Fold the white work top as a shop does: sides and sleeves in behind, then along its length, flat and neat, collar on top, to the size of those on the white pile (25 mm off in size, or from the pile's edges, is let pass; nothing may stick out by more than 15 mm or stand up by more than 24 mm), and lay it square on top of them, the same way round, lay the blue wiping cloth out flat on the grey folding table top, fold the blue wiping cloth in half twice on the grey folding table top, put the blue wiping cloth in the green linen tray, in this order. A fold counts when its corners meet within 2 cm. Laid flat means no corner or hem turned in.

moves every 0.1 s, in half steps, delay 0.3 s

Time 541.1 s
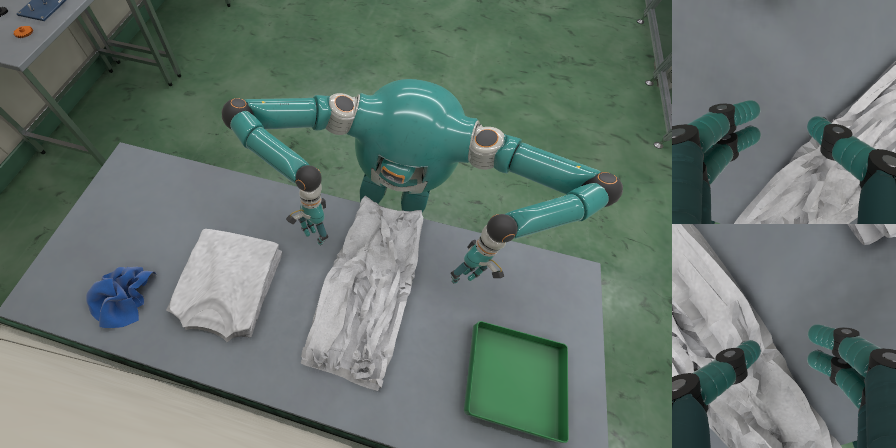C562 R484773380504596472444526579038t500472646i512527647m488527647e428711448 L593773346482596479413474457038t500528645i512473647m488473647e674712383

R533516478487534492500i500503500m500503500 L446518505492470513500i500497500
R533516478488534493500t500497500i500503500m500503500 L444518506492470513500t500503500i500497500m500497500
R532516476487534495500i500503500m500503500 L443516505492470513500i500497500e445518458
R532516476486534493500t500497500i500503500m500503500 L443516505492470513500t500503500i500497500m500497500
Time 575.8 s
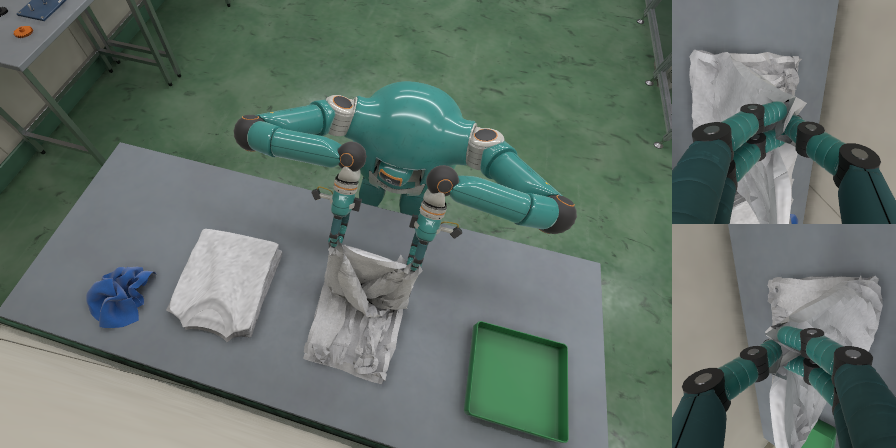C562 R498732357483582445524558578000t500490646i512503647m488505647e442699422 L550731340482582446476443422000t500507646i512494648m488496647e631702360

hold
hold
hold
hold
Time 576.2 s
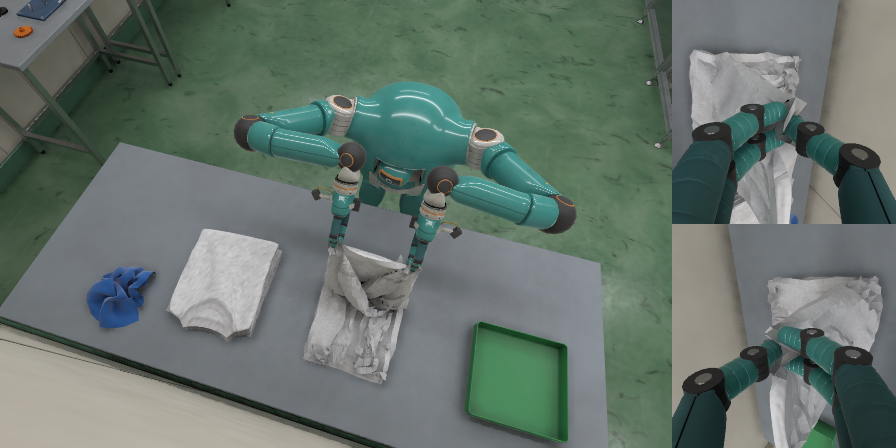C562 R498732357483582445524558578000t500490646i512503647m488505647e442699422 L550731340482582446476443422000t500507646i512494648m488496647e631702360

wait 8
R494504492 L499504488
R490506478 L495508475
R484512462 L490512461
R480514453 L486512451
R478516450e503510491 L483516446
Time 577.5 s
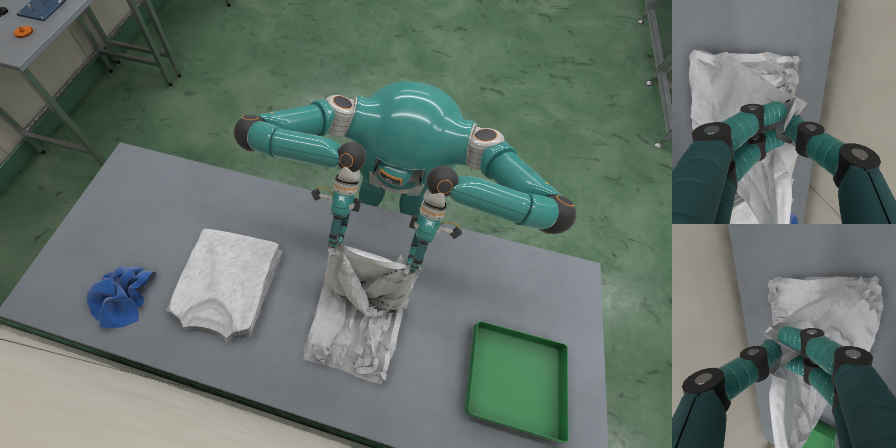C562 R498732357483582445524558578000t500490646i512503647m488505647e442699422 L549731339482582446476443422000t500507646i512494648m488496647e631703360

R479518451 L483520449e487508495
R480524453 L486526451
R481528455 L488526453
R480536456 L487538456
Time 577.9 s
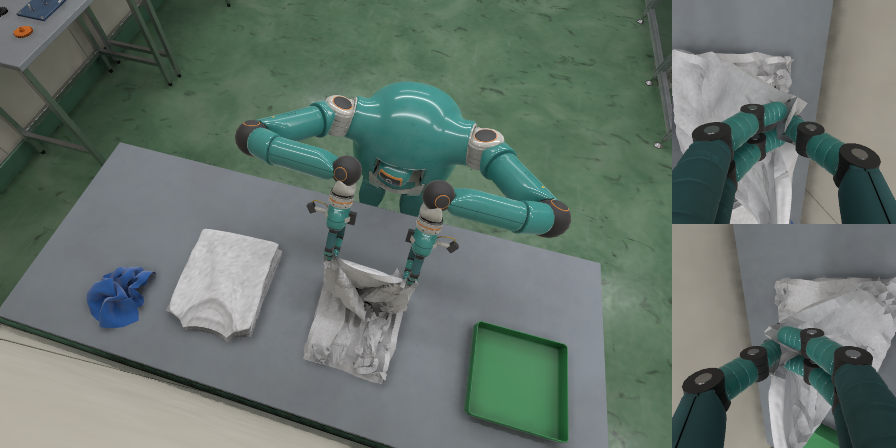C562 R495734347483582445524557578000t500490646i512503647m488505647e443702419 L546734330482582446476443421000t500507646i512494648m488496647e628705358

R481534457 L487536456
R482538459 L490538456
R481538462 L489540459
R483542463 L489542459
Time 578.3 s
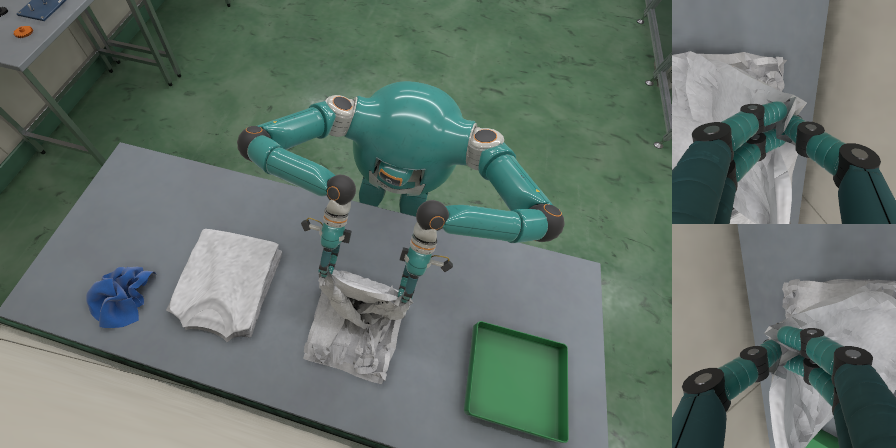C562 R491740337483582445524557578000t500490646i512503647m488505647e444705416 L543740320482582446476443421000t500507646i512494648m488496647e625708357

R483544463 L490544461
R481546465 L491544462
R482546466 L491546465
R483548468 L491548465
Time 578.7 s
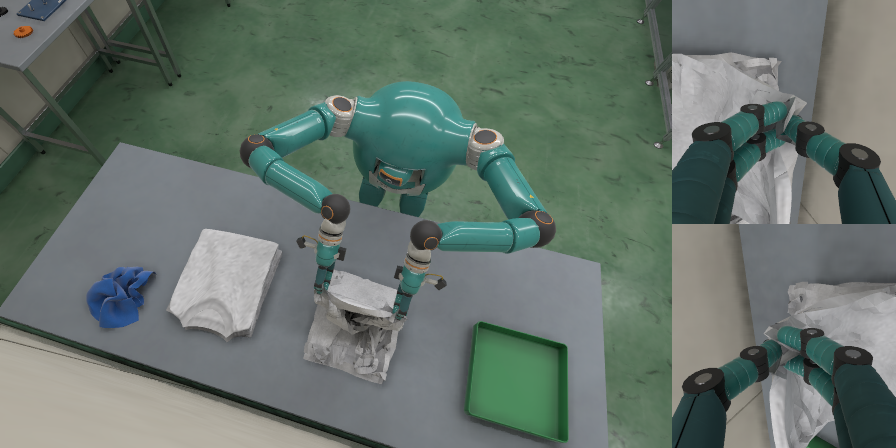C562 R488747329483582445523557578000t500490646i512503647m488505647e445710413 L540747311482582446476443421000t500507646i512494648m488496647e622713355

R483548468 L494548466
R484548470 L494548466
R484548470 L494548466
R484550470 L494550466
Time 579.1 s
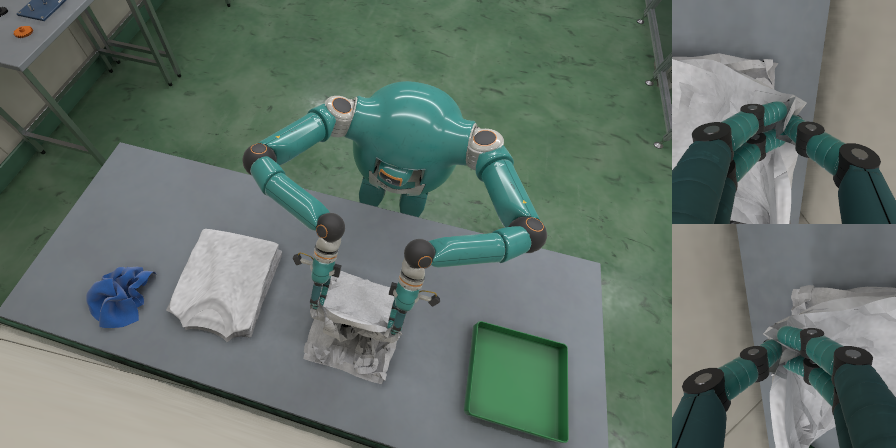C562 R485757321483582445524557578000t500490646i512503647m488505647e446715410 L537757304482582446476443421000t500507646i512494648m488496647e619718353

R484550470 L494550466
R484550470 L492550467
R484550470 L492550467
R484550472 L495550467
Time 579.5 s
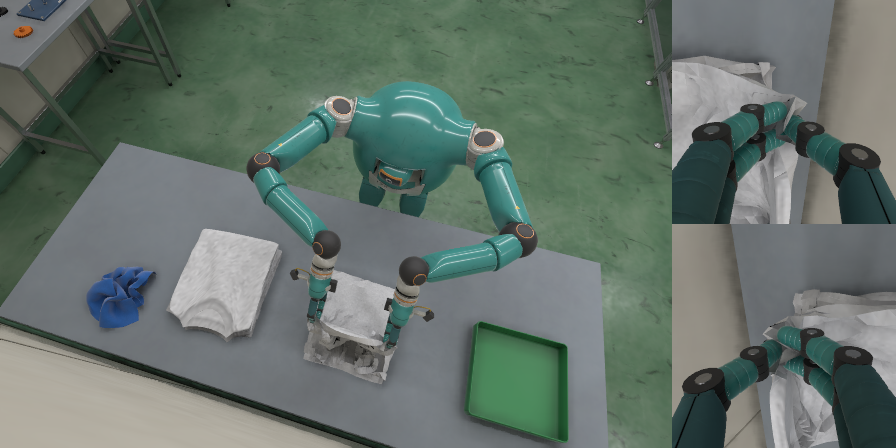C562 R483767315483582445524557578000t500490646i512503647m488505647e448721407 L535766297482582446476443421000t500507646i512494648m488496647e616724353

R484550472e514520488 L495550467
R484550472 L495550467
R485548474 L496550469
R487542480 L499542474
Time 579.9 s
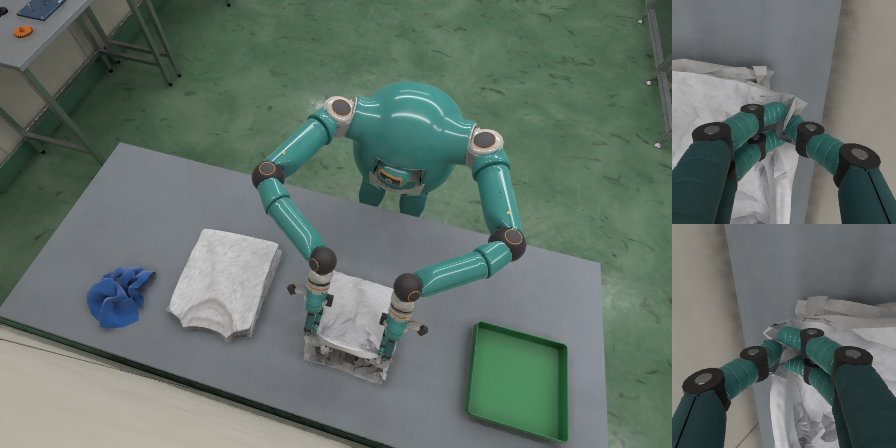C562 R480777308483582445524557578000t500490646i512503647m488505647e451727404 L533776290482582446476443421000t500507646i512494648m488496647e611729352

R488530486 L500532483
R493516493 L503518491
hold
R494504502
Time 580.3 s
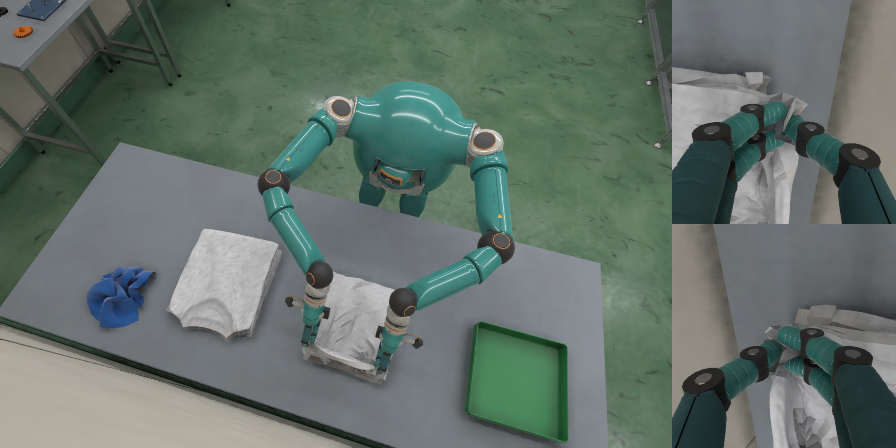C562 R478786302484582445524557578000t500490646i512503647m488505647e455731401 L531786284482582446476443421000t500507646i512494648m488496647e606735353

R494504502
hold
hold
hold
R494506499503502501500 L506506494501498497500
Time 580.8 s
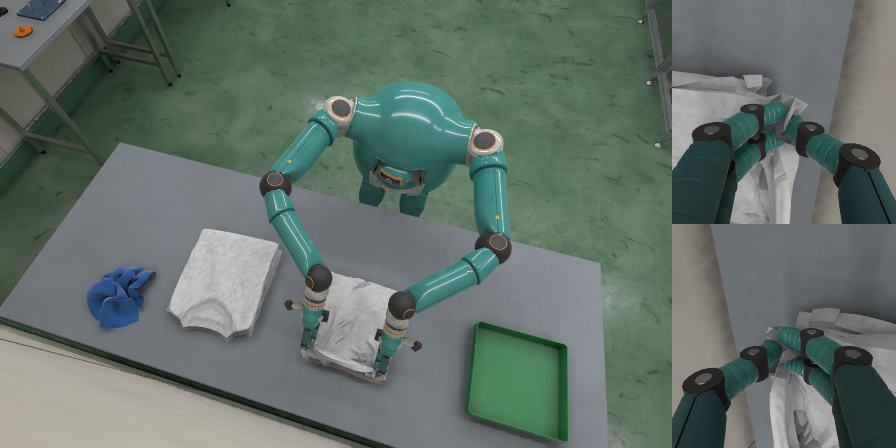C562 R478788301484582445524558578000t500490646i512503647m488505647e455732401 L530788283482582446476443422000t500507646i512494648m488496647e605736353

R494510494506502498500 L503510491505498497500
R492514488511500498500 L501514487509498496500
R491516487513500498500 L500516483511500495500
R491518487513502498500 L500518483513500494500
R490518485515502497500 L499518484513498494500
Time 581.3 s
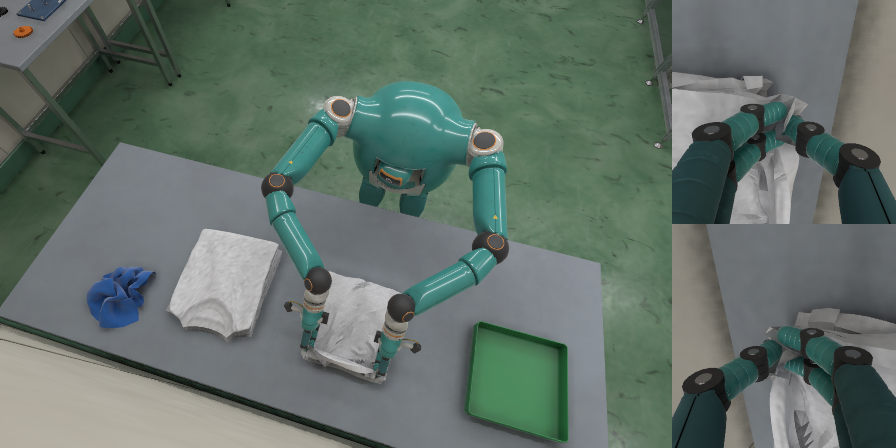C562 R478789300484584447524555580000t500490646i512503647m488505647e457733400 L530789282483584448476445420000t500507646i512494648m488496647e603736353

R490518485515502497500 L498516482514498493500
R493516486515502497500 L498516482516500494500
R492514488512500497500 L498512487511500495500
R494510492509500499500 L500510493507498496500
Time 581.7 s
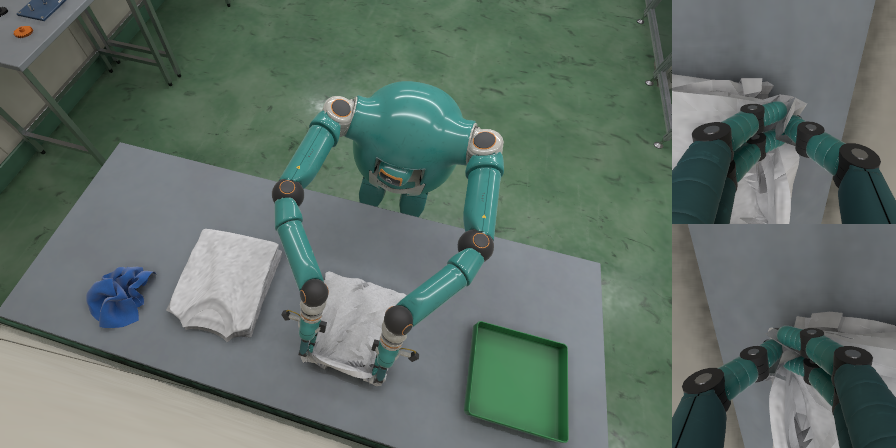C562 R477792297487589456526546585000t500490646i512503647m488505647e464734395 L529792279486589456474454415000t500507646i512494648m488496647e594737355

L503506498
R496504501503502501500
hold
hold
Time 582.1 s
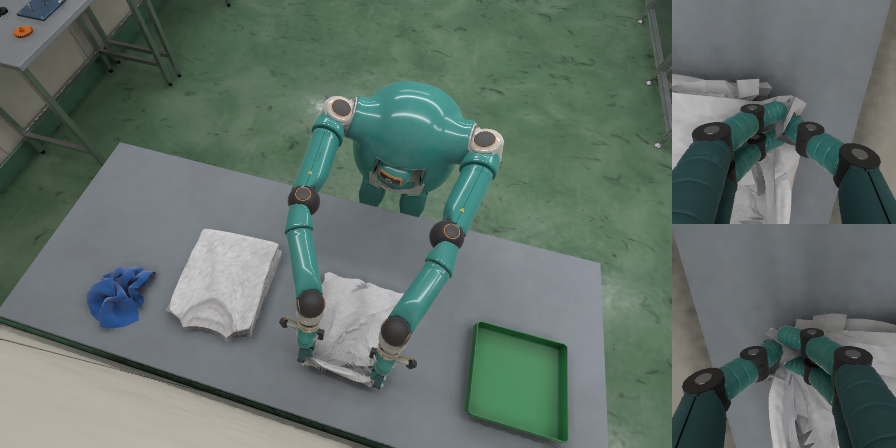C562 R476795295489592464526538589000t500490646i512503647m488505647e476736391 L528794277488592464473462412000t500507646i512494648m488496647e575736362

hold
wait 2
R495498496495500503500t500520489i500485492m500485492 L502498492496500501500t500478488i500518491m500516492e531504482
R494496494491500504500t500513494i500493496m500492496 L502496489491500501500t500486493i500511494m500509495
R493496493491502504500t500496499i500509499m500507499 L505498489489500502500t500504498i500495498m500493499
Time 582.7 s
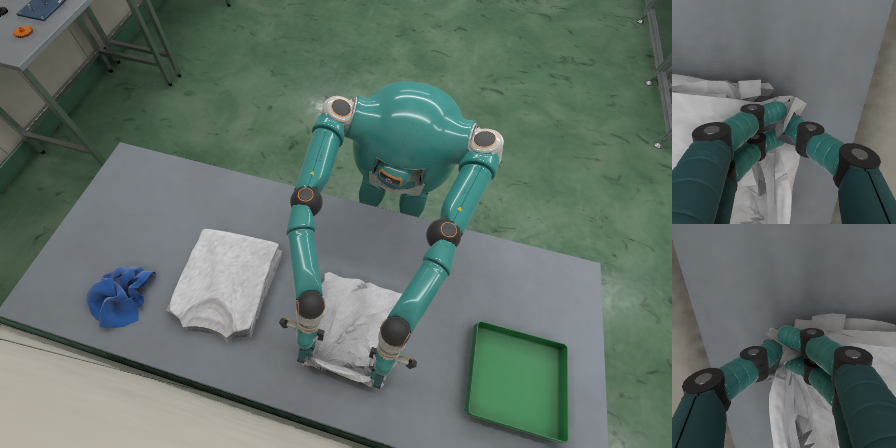C562 R476795295489593464527537589000t500490646i512503647m488505647e478736390 L528794277488592463473462412000t500507646i512494648m488496647e573736363

R493494493489502505500t500498500i500507500m500504500 L503494491489500502500t500502499i500498499m500496500
R496496493489500505500t500489500i500516500m500513500 L500496493489500502500t500511500i500490499m500487500
R498496494491500504500t500484500i500517500m500517500 L497494495489500502500t500517501i500484500m500482501
Rt500488500i500512500m500514500 L498496497t500513500i500487500m500486500
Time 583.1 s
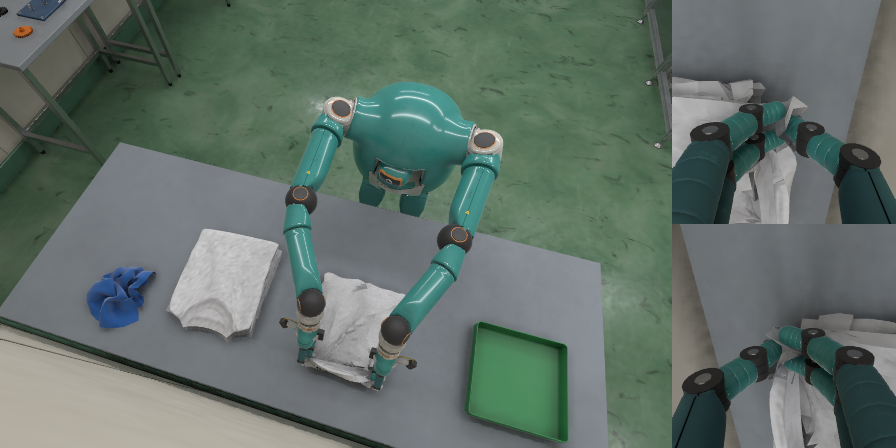C562 R476794294488591460526542587000t500490645i512505646m488507646e474736391 L528793276487590459473457414000t500508646i512492647m488495646e582737358

R502500499497500499500t500495500i500505500m500506500 L499500498498500501500m500493500
hold
Rt500501500m500499500 L500500500
hold
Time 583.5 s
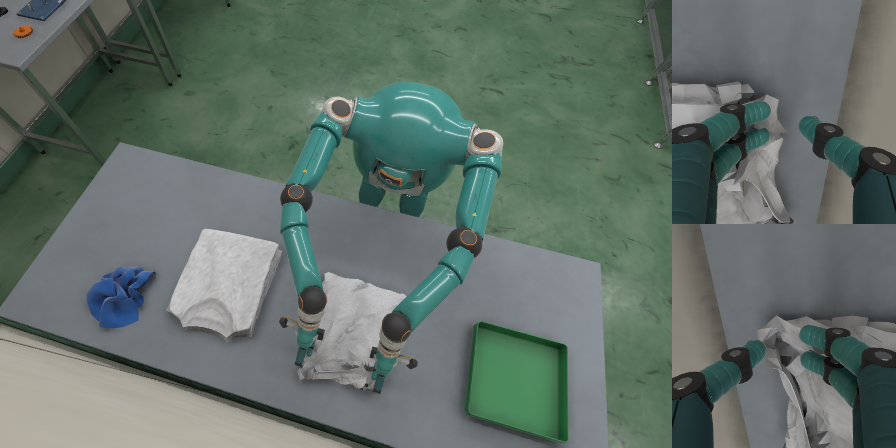C562 R475793292485588454525548584030t500475646i512522646m488523646e471736392 L528792274486587453474451417027t500523646i512479646m488479647e586737357

Rt500501500
R503500501
hold
hold
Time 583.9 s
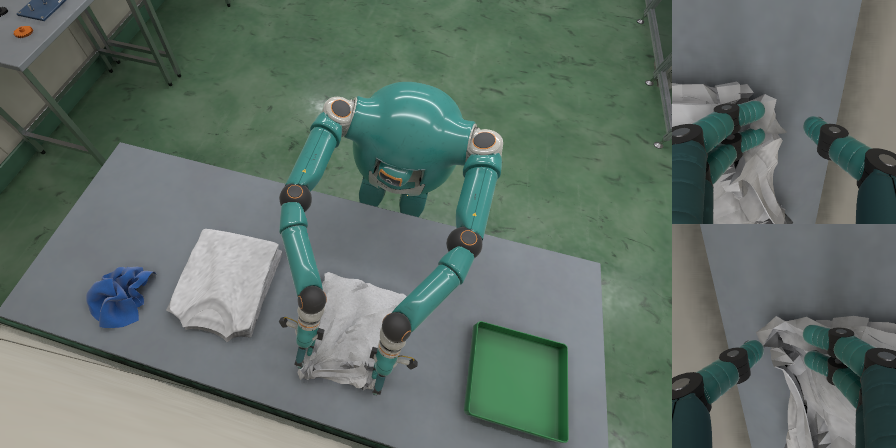C562 R475793292486587453526549583031t500475646i512523646m488524646e470736393 L528792274486587453474451417030t500524645i512477646m488477646e587737357

hold
hold
hold
hold
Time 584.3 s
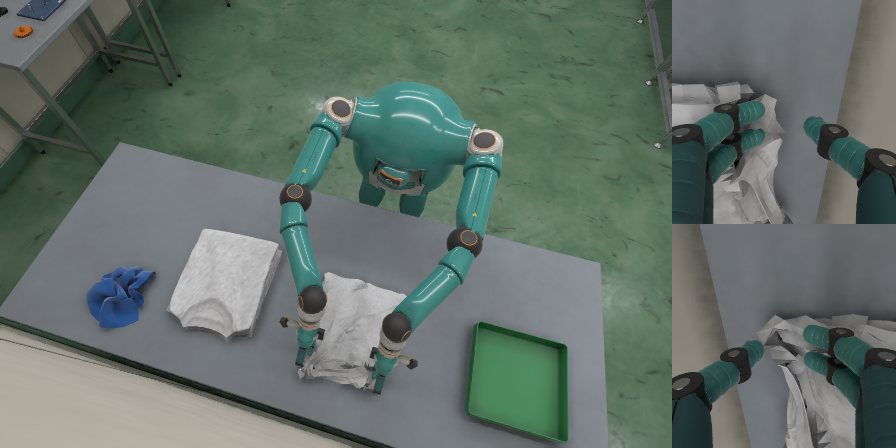C562 R475793292486587453525549583030t500476646i512523646m488524646e470736393 L528792274486587453474451417030t500524645i512477646m488477646e587737357

hold
R501480504 L502480503
R499460510 L507460510
R500444524 L517442522
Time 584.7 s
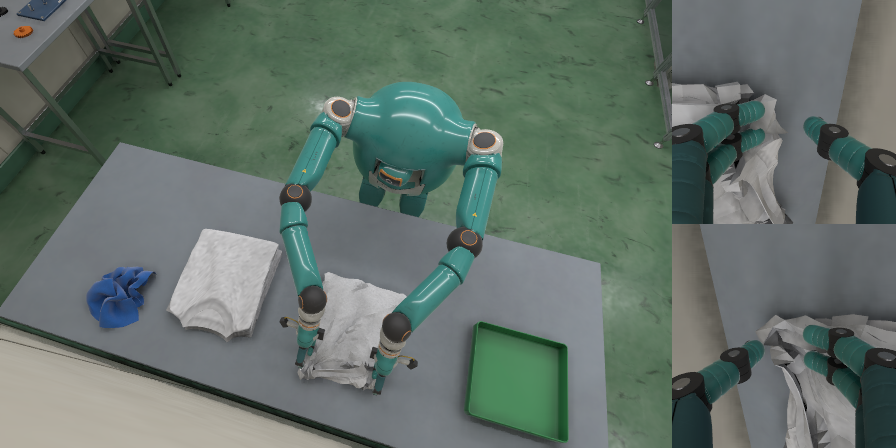C562 R475793292486587453526549583030t500476646i512523646m488524646e470736393 L528792274486587453474451417030t500524645i512477646m488477646e587737357

R498442540503500501500 L530442533
R496446555506500498500 L543446543504500499500
R494458567508500497500 L552458552509500499500
R491466576508500497500 L557468560509500499500
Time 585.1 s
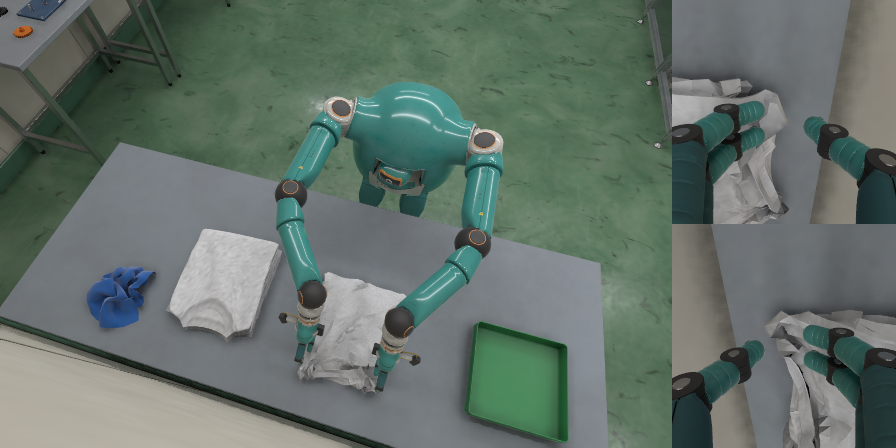C562 R475786295486587453525549583030t500476646i512523646m488524646e466732395 L529785277486587453474451417030t500524645i512477646m488477646e593733355

R491472583508500497500e440470550 L561474565508500497500
R490476586508500497500 L564478566508500497500
R490476586508500497500 L564478566509500496500
R490482589509500496500 L565482567511500498500
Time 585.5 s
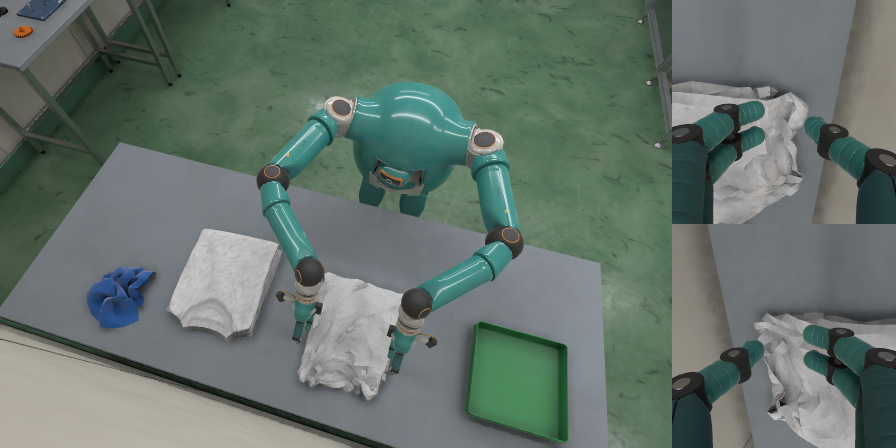C562 R474776309486589457526545585030t500476646i512523646m488523646e453725403 L540775288486589456474454415030t500524645i512477646m488477646e611726352

R490482589509500496500t500496500i500504500m500504500 L565480567511500498500t500504500i500496500m500496500
R490486589512500497500 L566484569512500497500
R490488589512500497500t500496500i500504500 L563486568512500497500t500504500i500496500m500496500
R490492589514500495500t500494500i500506500m500506500 L565490567514500495500t500506500i500494500m500494500
